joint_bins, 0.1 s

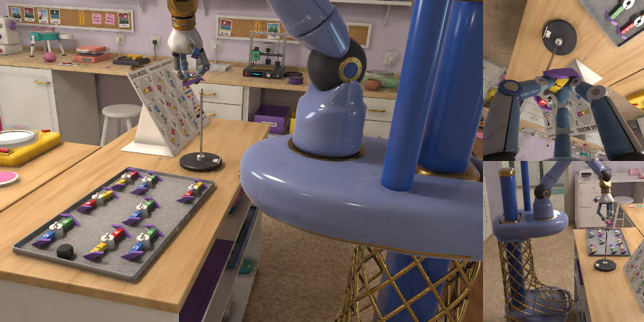R joints -28 39 -73 110 33 47 -62, 447 -256 1047, 4 -31 -95, 100 10 1, 6, tips 0 -22 145, 5 2 146, -5 2 146. Torso joints 590. Base. Camera 83 822 1270, 17 -91 -38, -98 -20 4

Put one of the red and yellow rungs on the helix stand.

137 129 133 125 130 127 123 35 128 128 128 128 128 128 128 128 128 128 128 128 128
